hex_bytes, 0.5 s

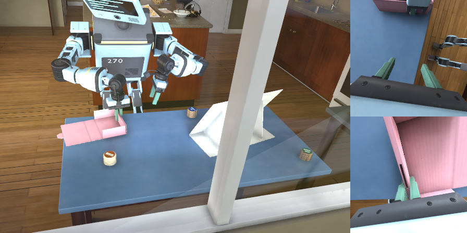R -230 858 1316, 1 100 0, -90 1 -43, 8. L -55 762 1383, -26 96 -7, -25 0 97, 70. Base. Camera 882, 4 53 85, 100 -8 0

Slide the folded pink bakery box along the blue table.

89D89E80B7F180F9F1F288008008008008008005CF800800800
